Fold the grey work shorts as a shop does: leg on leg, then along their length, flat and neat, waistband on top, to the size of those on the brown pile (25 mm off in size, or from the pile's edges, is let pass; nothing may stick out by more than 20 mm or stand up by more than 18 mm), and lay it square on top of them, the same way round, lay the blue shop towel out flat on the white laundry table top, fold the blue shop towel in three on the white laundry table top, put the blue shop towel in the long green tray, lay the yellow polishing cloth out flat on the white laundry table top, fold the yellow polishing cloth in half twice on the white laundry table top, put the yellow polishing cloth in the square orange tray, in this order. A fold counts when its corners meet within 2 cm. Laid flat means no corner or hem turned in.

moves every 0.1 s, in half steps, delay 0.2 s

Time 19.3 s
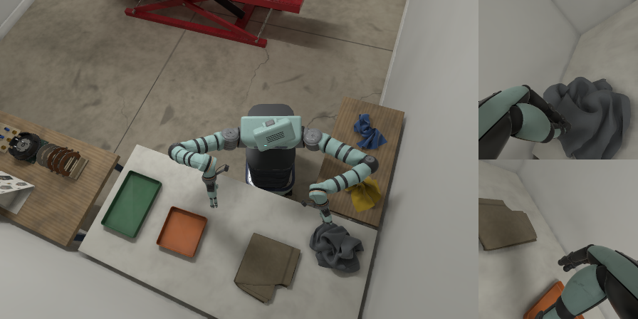C568 R439811325499600500494500400081t513490603i518589604m503589605e390808382 L571856298507599491450512586000t509460603i517459605m503453607e624820359

L521548500506480506500t501515498i500489497m501489497
L516550501506478506500i499495499
L512552502507478504500
L506552500505484504500i500499500m500498500
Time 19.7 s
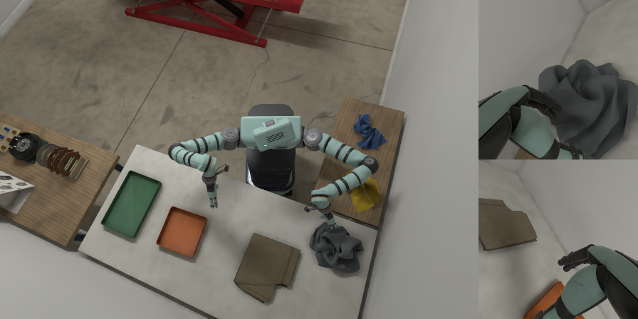C568 R439811325499600500494500400081t513490603i518589604m503589605e390808382 L575867297504600497438505578060t513497605i518424606m503426606e625823359

L502554501503490503500
L501554503501494503500
L501550504
L499542504500500500500
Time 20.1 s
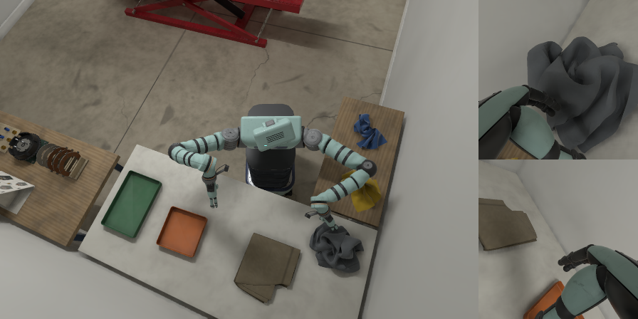C568 R439811325499600500494500400081t513490603i518589604m503589605e390808382 L577879297501600502428499570066t513500604i518421605m503421605e623828356

L497532501
L497520501
L499510502
hold
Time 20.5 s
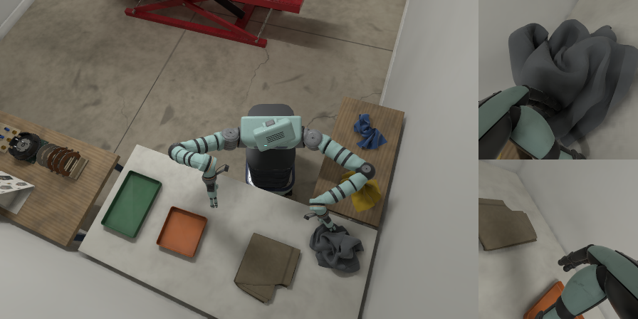C568 R439811325499600500494500400081t513490603i518589604m503589605e390808382 L577889297500600502427499569066t513500604i518421605m503421605e623832355

L501502503m500501500
hold
Li500502500
hold
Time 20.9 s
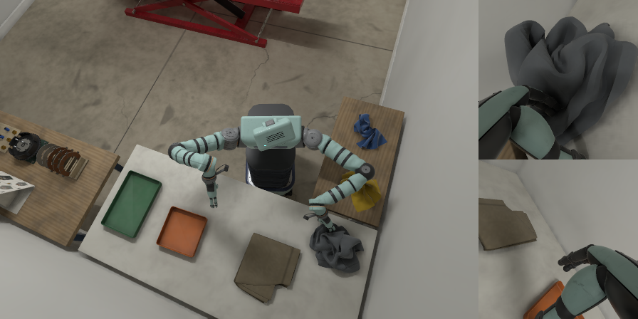C568 R439811325499600500494500400081t513490603i518589604m503589605e390808382 L577891297501600501427500569066t513500604i518421605m503421605e623833354

Lt500498500i500503500m500502500
Lt500494500i500507500m500506500
hold
Lt500494500i500507500
Lt500495500i500507500m500505500
L499500504t500495500i500507501m500505501
Lt500495500i500507501m500505501
